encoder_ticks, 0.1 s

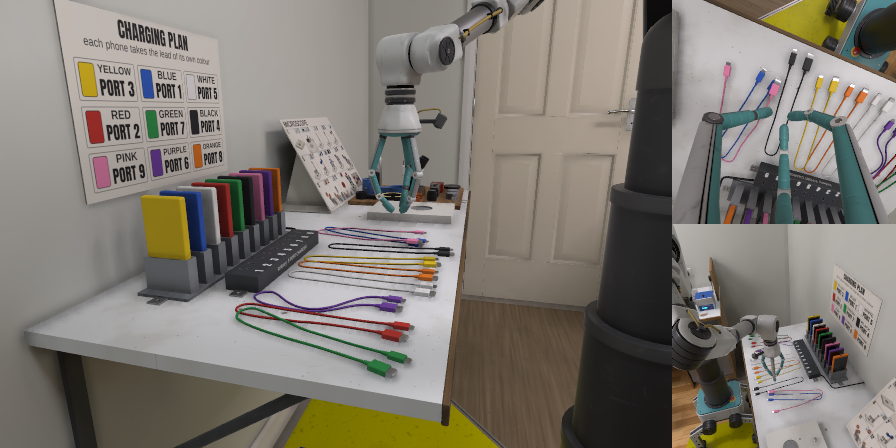R joints 45 71 -89 126 52 -67 -18, 362 -317 94, 0 0 -100, 17 99 0, 23, tips 0 -27 200, 11 6 199, -12 7 200. Torso joints 521. Base. Camera 214 562 286, 30 -92 -25, -95 -30 -2
2560,2861,1039,3480,2634,1291,1848,23,0,-27,200,11,6,199,-12,7,200,521,0,0,2048

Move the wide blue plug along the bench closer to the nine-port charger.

2525,2858,1021,3447,2596,1338,1824,22,0,-27,199,11,7,200,-12,7,199,521,0,0,2048
